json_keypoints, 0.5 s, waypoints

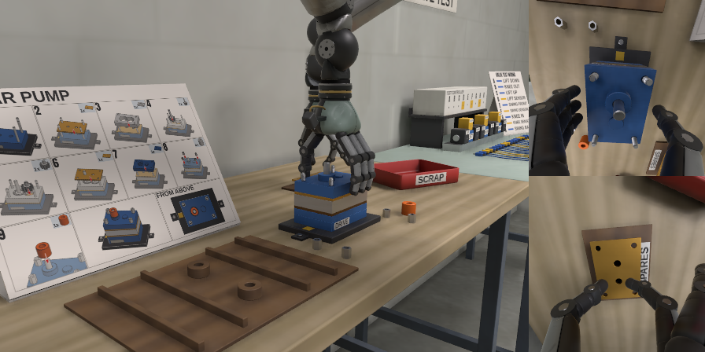R 644 -238 70, 0 1 -100, -100 1 0, 24, tips 0 -22 145, 23 103 129, 0 20 147, -23 102 129. L 446 4 92, 0 0 -100, 100 -1 0, 105, tips 0 63 146, 23 -60 147, 0 -60 147, -23 -59 147. Base. Camera -32 737 287, 65 -73 -21, -75 -66 -1
{"right": {"points": [644.0, -238.3, 189.6, 666.1, -237.8, 69.5, 621.7, -237.4, 69.6], "thumb": [0.0, -22.1, 145.3], "index": [23.0, 103.0, 128.6], "middle": [0.0, 20.0, 146.5], "ring": [-23.0, 102.3, 129.3]}, "left": {"points": [445.4, 3.1, 211.6, 508.5, 3.3, 91.9, 383.1, 4.0, 91.4], "thumb": [0.0, 62.7, 145.8], "index": [23.0, -60.0, 147.1], "middle": [0.0, -60.4, 147.0], "ring": [-23.0, -59.3, 146.7]}, "base": [0.0, 0.0, 0.000]}

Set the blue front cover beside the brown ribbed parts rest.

{"right": {"points": [644.2, -238.4, 189.4, 666.3, -238.0, 69.3, 621.9, -237.6, 69.4], "thumb": [0.0, -23.0, 145.5], "index": [23.0, 102.9, 128.7], "middle": [0.0, 20.4, 146.4], "ring": [-23.0, 102.3, 129.4]}, "left": {"points": [446.1, 2.4, 210.5, 501.6, 2.6, 90.7, 391.7, 3.3, 90.2], "thumb": [0.0, 55.9, 145.0], "index": [23.0, -51.4, 146.6], "middle": [0.0, -51.7, 146.6], "ring": [-23.0, -51.5, 146.5]}, "base": [-0.1, 0.0, 0.000]}
